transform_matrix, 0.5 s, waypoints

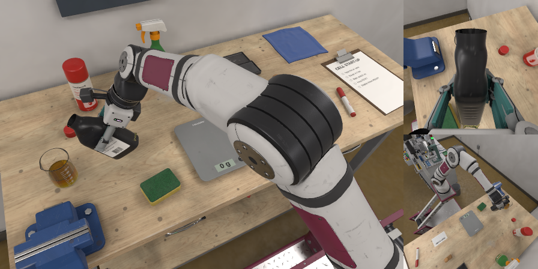R 609 -579 152, 46 -16 -87, -32 -95 0, 45. Camera 610 -82 743, -31 -53 -79, -89 45 5
matrix: 0.826 -0.325 0.461 0.609 -0.282 -0.946 -0.161 -0.579 0.488 0.003 -0.873 0.152; gripper: 0.045

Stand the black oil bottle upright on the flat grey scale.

matrix: 0.532 -0.155 0.832 0.424 -0.085 -0.988 -0.129 -0.585 0.842 -0.002 -0.539 0.154; gripper: 0.035
